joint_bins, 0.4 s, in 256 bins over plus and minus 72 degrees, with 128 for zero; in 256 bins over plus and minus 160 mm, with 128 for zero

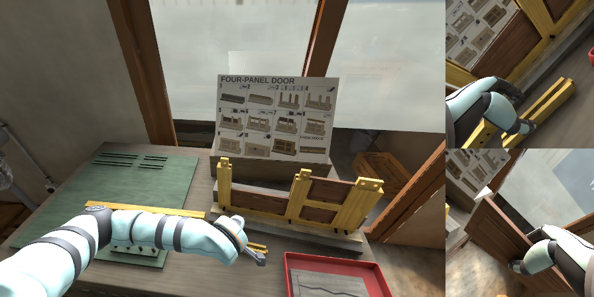R joints 29 104 -11 97 119 -78 36, 454 -480 1208, 0 0 -100, 100 0 0, 9, tips 13 26 105, 21 47 106, 5 48 105. L joints 46 34 -69 120 53 -115 123, 389 57 895, 0 0 -100, -100 -2 0, 42, tips 13 -12 104, 20 -67 106, 6 -66 106. Torso joints 318. Base. Head 14 36. Camera 107 19 1459, 75 20 -63, 25 -97 -2

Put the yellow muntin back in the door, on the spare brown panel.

128 128 128 128 128 128 128 0 128 128 128 128 128 128 128 128 128 125 127 121 120 115 141 124 81 128 125 128 128 133 128 128 133 128 128 128 128 128 128 128
